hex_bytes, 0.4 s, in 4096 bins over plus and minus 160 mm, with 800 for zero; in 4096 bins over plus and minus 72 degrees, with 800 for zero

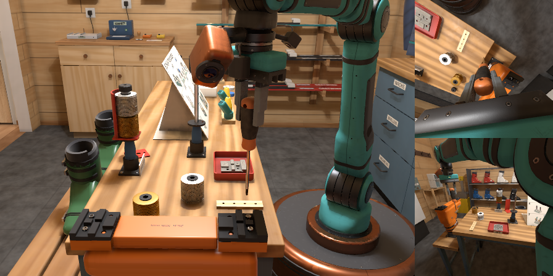R 79 218 650, 0 100 0, 67 1 -74, 31. Camera 1292, 0 37 93, 100 -1 0

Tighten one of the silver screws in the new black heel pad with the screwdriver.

6B48FC6D27FA7FF3DACE0
